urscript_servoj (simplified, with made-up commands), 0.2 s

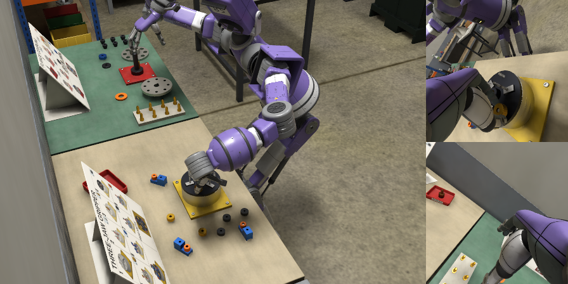R joints 132 48 -51 125 -94 115 -109, 422 -156 331, 0 0 -100, 100 0 0, 96, tips 15 -12 123, 21 106 124, 4 106 125, -13 107 122. L joints 137 67 -118 68 138 -95 -136, 471 400 92, 20 -16 -97, 62 79 0, 11, tips 15 -29 124, 15 -65 125, 7 -45 63, -10 -43 56. Torso joints 358. Base. Camera 888 1447 1211, -32 -70 -64, -90 43 -2
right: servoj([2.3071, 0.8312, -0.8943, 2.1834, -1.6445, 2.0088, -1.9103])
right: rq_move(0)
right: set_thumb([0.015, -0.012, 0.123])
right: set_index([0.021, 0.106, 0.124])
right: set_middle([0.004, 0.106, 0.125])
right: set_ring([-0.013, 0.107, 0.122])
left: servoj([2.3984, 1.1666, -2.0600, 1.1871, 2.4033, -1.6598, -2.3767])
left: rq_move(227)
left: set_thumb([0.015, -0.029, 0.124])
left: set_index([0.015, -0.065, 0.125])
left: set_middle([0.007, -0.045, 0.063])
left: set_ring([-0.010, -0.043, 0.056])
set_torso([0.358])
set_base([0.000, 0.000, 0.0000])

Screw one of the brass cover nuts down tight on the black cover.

right: servoj([2.3088, 0.8301, -0.8933, 2.1829, -1.6426, 2.0100, -1.9092])
left: servoj([2.3336, 1.0204, -2.0300, 1.0422, 2.3039, -1.8788, -2.7213])
left: rq_move(255)
left: set_thumb([0.018, -0.051, 0.117])
left: set_index([0.019, -0.043, 0.118])
left: set_middle([0.007, -0.045, 0.062])
left: set_ring([-0.011, -0.043, 0.055])
set_base([0.000, 0.000, -0.0001])
